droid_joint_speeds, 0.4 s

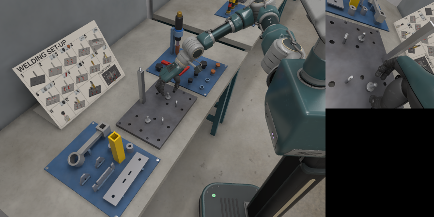R joints 102 96 -125 122 70 -35 10, 410 -329 60, 0 0 -100, 92 38 0, 42, tips 15 18 125, 24 75 126, 6 76 125, -10 41 65, -21 39 59. Torso joints 686. Base. Camera 399 471 860, 3 -65 -76, -100 -6 1

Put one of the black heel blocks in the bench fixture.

[0.04, 0.50, 0.33, -0.22, 1.26, -0.60, -1.94, 0.56, 0.000, 0.000, 0.000, 0.000, 0.000, 0.000, 0.000, 0.000, 0.000, 0.000, -0.002, 0.001, 0.000, 0.000, 0.000, 0.000, 0.000, 0.000, 0.000]
